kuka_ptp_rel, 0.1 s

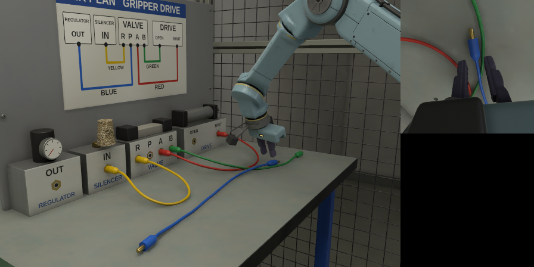R joints 16 48 -5 87 -41 53 92, 596 -264 49, -8 -37 -92, -96 28 -3, 23. Torso joints 535. Base. Camera 140 681 324, 58 -79 -21, -81 -59 0

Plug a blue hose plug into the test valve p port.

PTP_REL {A1 0.31, A2 0.56, A3 -0.03, A4 0.16, A5 0.17, A6 -1.18, A7 0.25}
